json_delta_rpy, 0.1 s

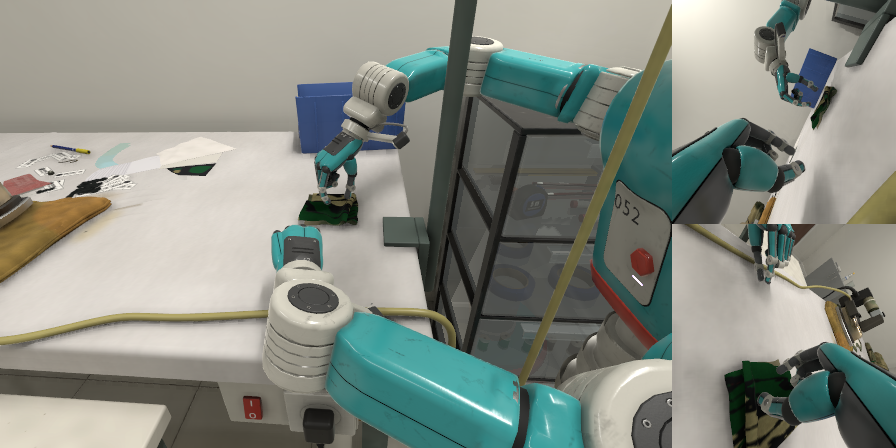R 444 -108 819, 0 -1 -100, 84 55 -1, 14, tips 10 13 82, 10 46 82, 4 29 48, -7 27 43, -14 26 39. L 475 36 812, 31 -64 -70, 0 74 -67, 3, tips 10 -22 82, 10 -40 83, 4 -29 49, -6 -27 44, -14 -26 39. Camera 398 357 1058, 9 -85 -52, -100 -9 -3

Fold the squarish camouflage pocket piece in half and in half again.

{"right": {"position": {"x": -1.0, "y": -1.5, "z": 0.1}, "rotation": {"roll": -0.2, "pitch": 0.3, "yaw": 4.1}, "grip": 0.27, "thumb": {"thumb_x": 0.0, "thumb_y": -1.3, "thumb_z": 0.0}, "index": {"index_x": 0.0, "index_y": 1.8, "index_z": -0.3}}}
